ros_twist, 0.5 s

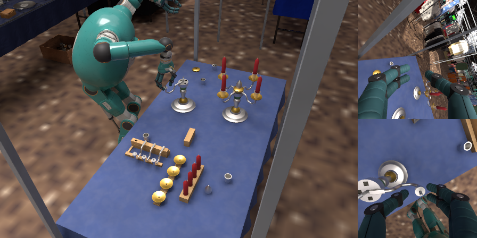R 394 -398 954, -3 -2 -100, -76 -65 3, 36, tips 0 -26 145, 12 26 146, -12 27 146. L 430 79 1188, 91 0 -42, 37 -49 79, 30, tips 0 24 145, 12 -23 147, -12 -23 146. Base. Camera 557 -1724 1883, -6 75 -66, 100 6 -2

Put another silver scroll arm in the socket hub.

right_twist: {linear: {x: 0.004, y: -0.017, z: 0.071}, angular: {x: 0.00, y: 0.00, z: 0.04}}
right_gripper: {position: 0.042}
right_thumb: {thumb_x: 0.000, thumb_y: -0.009, thumb_z: -0.001}
right_index: {index_x: 0.000, index_y: 0.006, index_z: 0.000}
right_middle: {middle_x: 0.000, middle_y: 0.004, middle_z: 0.000}
left_twist: {linear: {x: 0.000, y: 0.000, z: 0.000}, angular: {x: 0.00, y: 0.00, z: 0.00}}
left_gripper: {position: 0.030}
left_thumb: {thumb_x: 0.000, thumb_y: 0.000, thumb_z: 0.000}
left_index: {index_x: 0.000, index_y: 0.000, index_z: 0.000}
left_middle: {middle_x: 0.000, middle_y: 0.000, middle_z: 0.000}
cmd_vel: {linear: {x: 0.000, y: 0.000}, angular: {z: 0.000}}
